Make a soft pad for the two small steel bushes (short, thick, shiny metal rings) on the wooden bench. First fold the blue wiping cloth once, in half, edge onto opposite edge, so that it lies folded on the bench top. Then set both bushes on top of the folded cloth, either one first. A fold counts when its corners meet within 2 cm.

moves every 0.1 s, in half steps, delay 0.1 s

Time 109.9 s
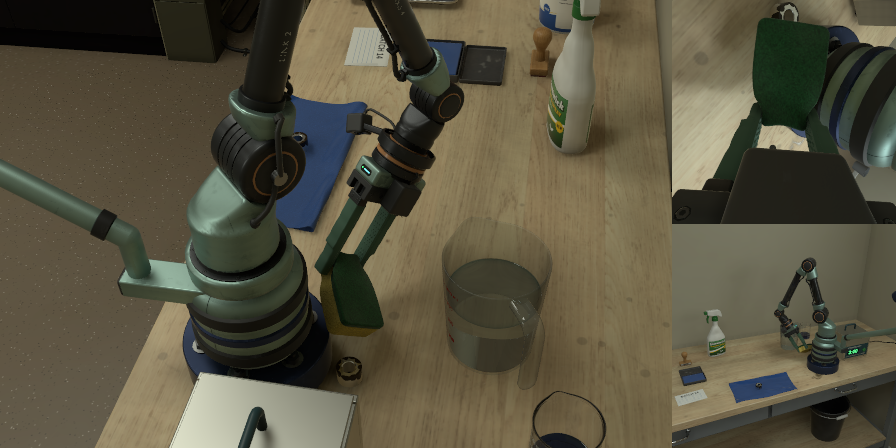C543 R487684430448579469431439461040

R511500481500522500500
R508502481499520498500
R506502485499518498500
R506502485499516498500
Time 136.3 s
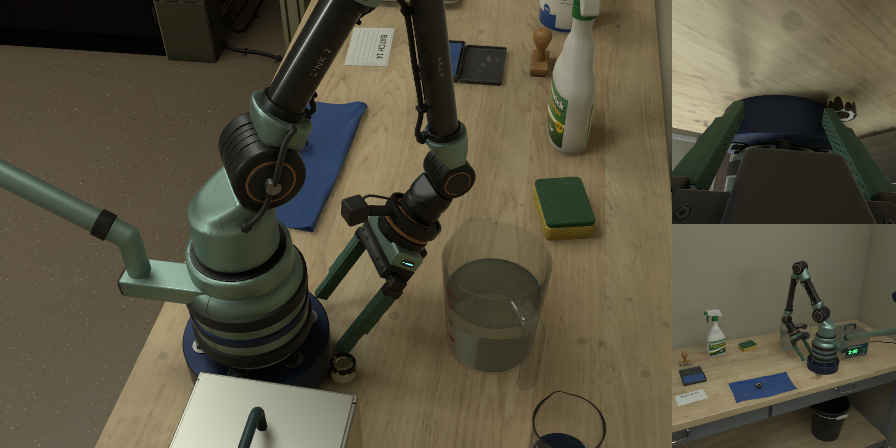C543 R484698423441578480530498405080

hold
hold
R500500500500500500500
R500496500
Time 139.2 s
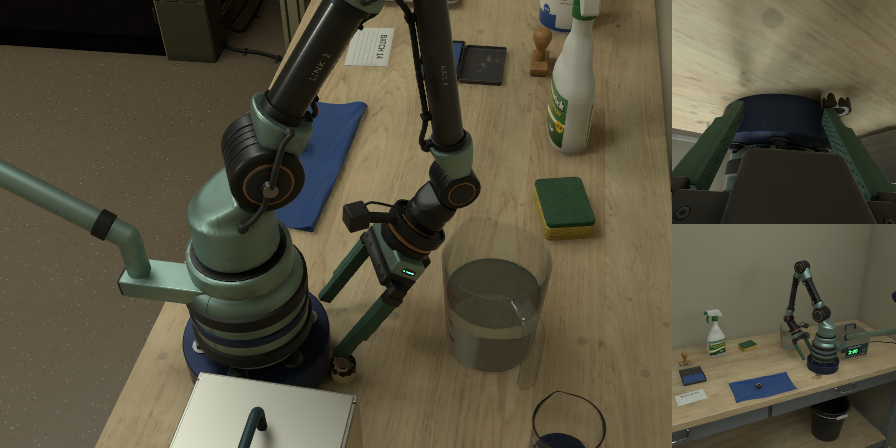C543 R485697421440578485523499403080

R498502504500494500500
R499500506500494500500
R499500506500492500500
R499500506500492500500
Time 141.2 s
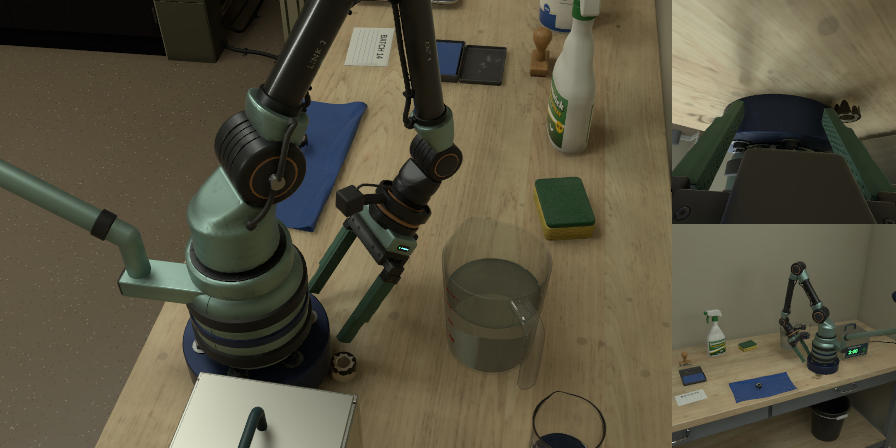C543 R483697426443578473543500410080

R501496494501504502500
R502500493500508500500
R502500493500510500500
R504500492500510500500
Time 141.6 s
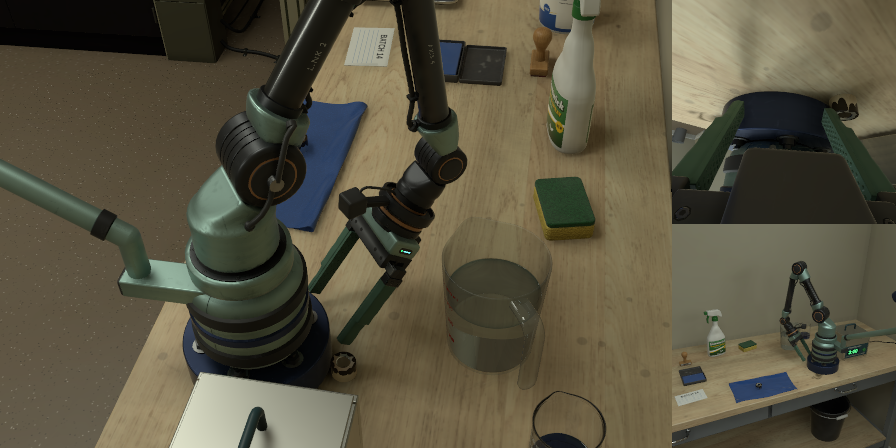C543 R484697425442578476540501408080

R502500493500510500500
R503500495499510498500
R502500493499510498500
R502500493500510500500
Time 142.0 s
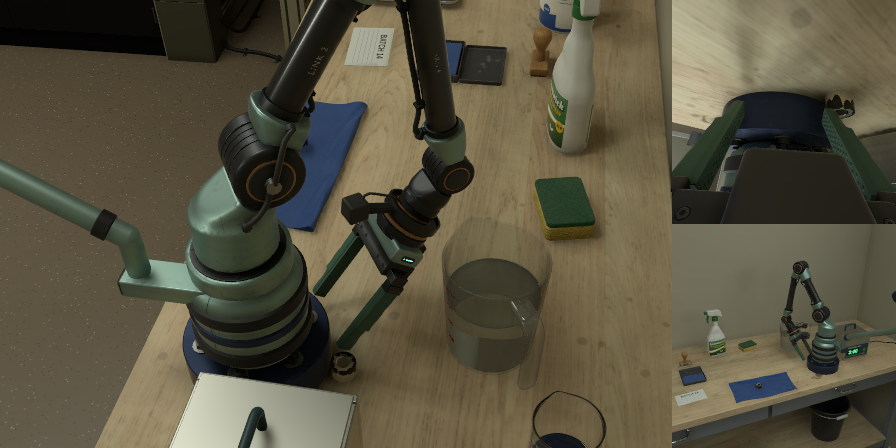C543 R484697423441578480532501405080

R502500493500510500500
R502500493500508500500
R501500494500508500500
R500500497497506500500
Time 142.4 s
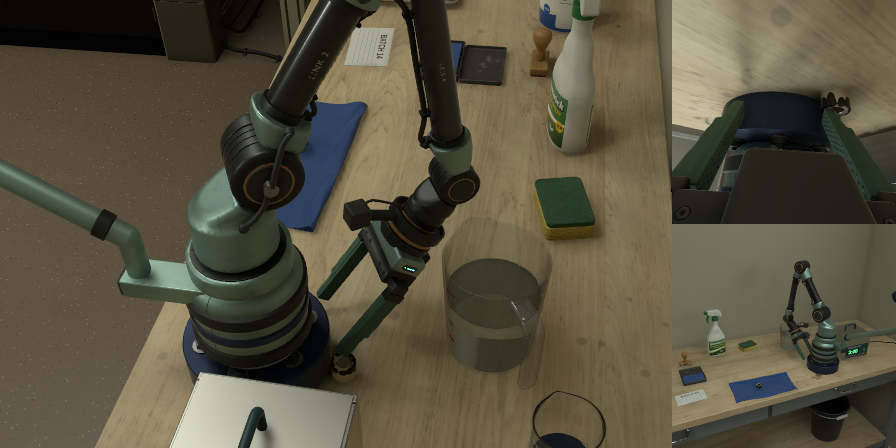C543 R485697421439578485526501403080

R500502500
R500504500500500500500
hold
hold
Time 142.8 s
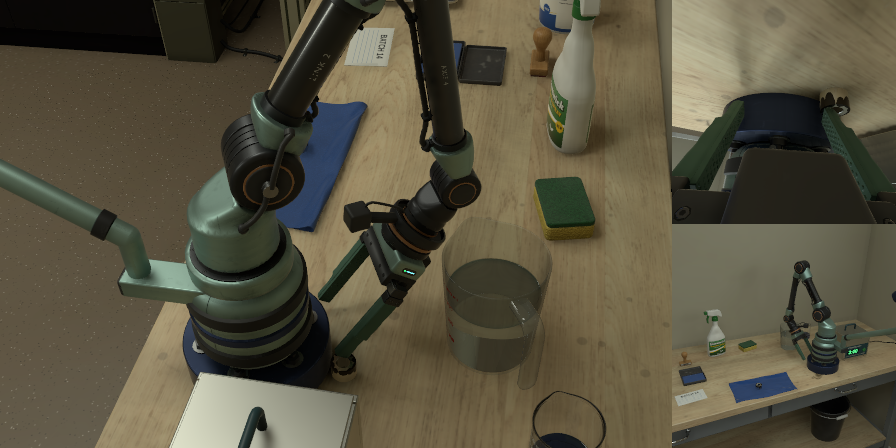C543 R485697421439578485524500403080

hold
hold
hold
R500502500
hold
R500500500
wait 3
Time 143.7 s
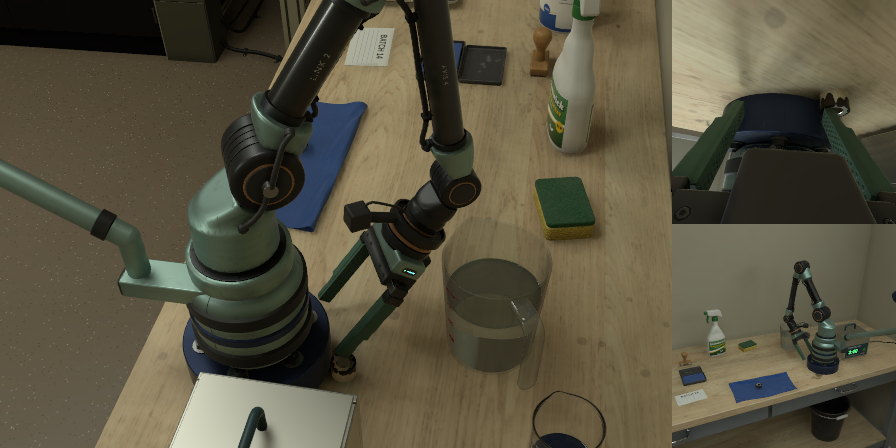C543 R485697421439578485524500403080

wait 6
R500502500
R498502501500498500500
R497502502500496500500
R498502504500494500500
R500500503500494500500
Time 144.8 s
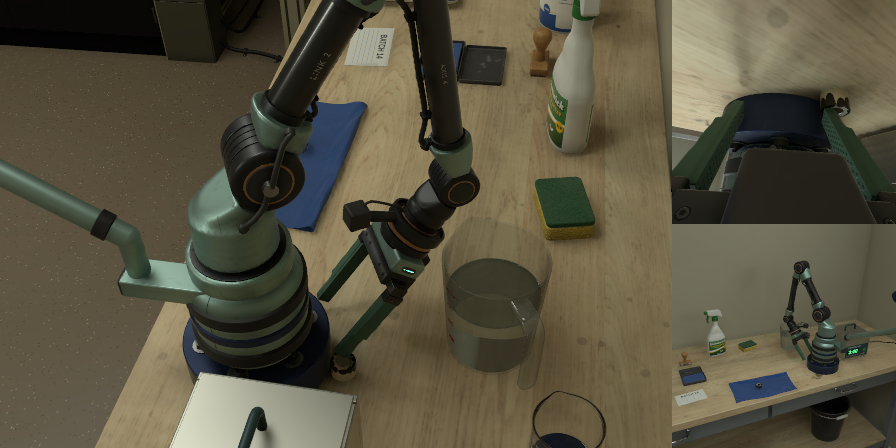C543 R485697422439578484525500403080

R500502503502494499500
R500502503503494500500
R498500504501494502500
R499502506500494500500
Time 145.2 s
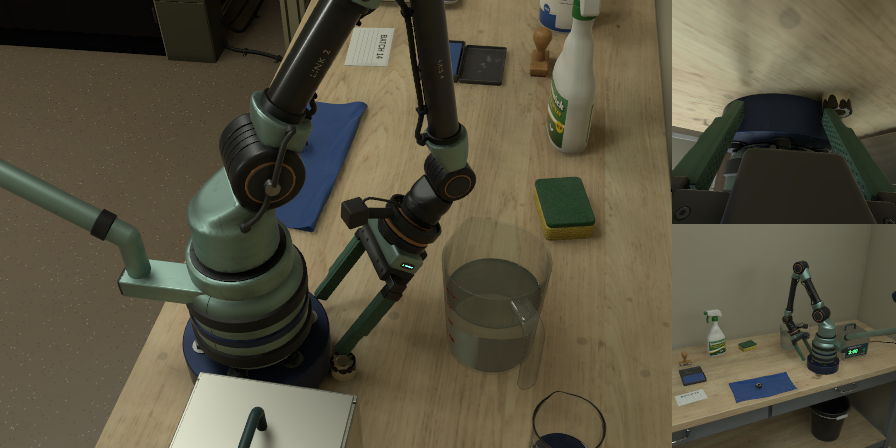C543 R484697422440578481530500404080

R498502504500494500500
R500502503
R501502502502498499500
hold
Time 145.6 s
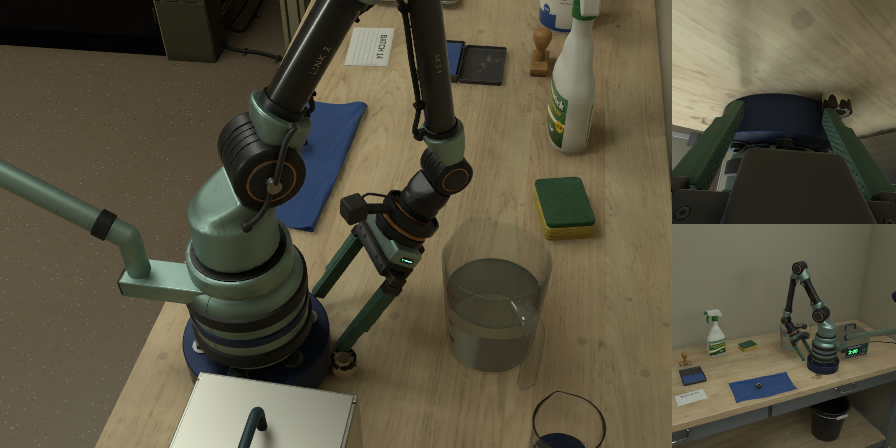C543 R484698423441578479533499406080

hold
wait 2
R500500500501498502500
R500502503501494502500
R500502503502494499500
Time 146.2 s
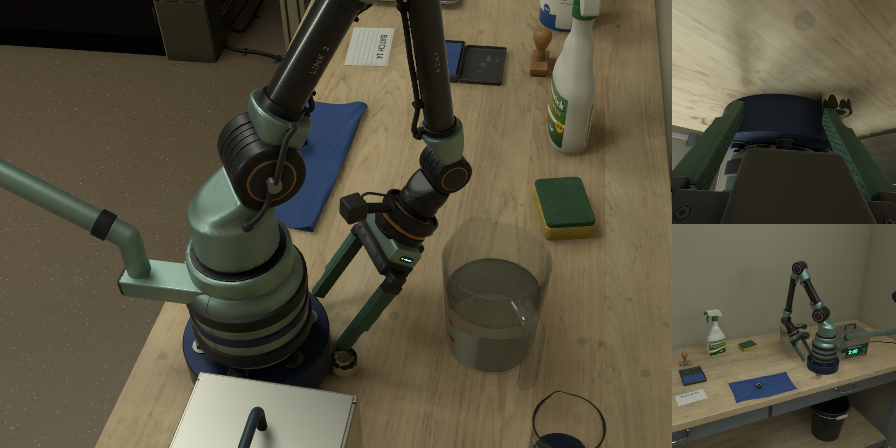C543 R484698424441578478534500406080

R500502503502494499500
R500502503502494499500
R501502504502494499500
R499502506501492502500
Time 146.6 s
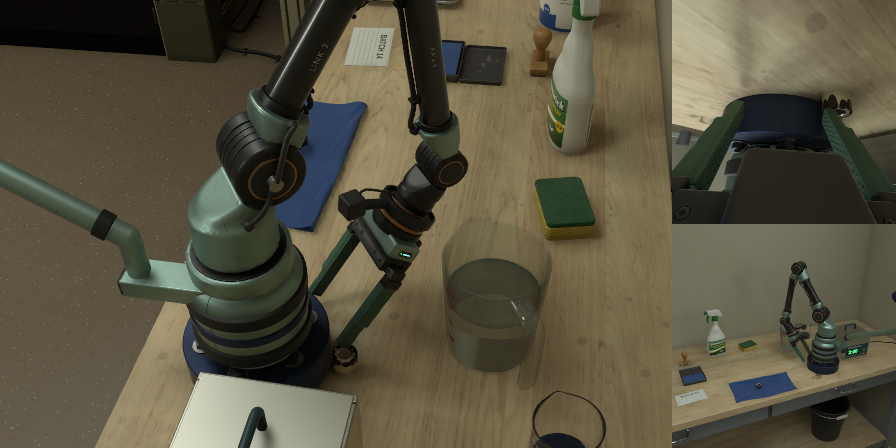C543 R484698425442578475538499408080

R500502503501494502500
R500502503503496500500
R501502502502496499500
R500502500
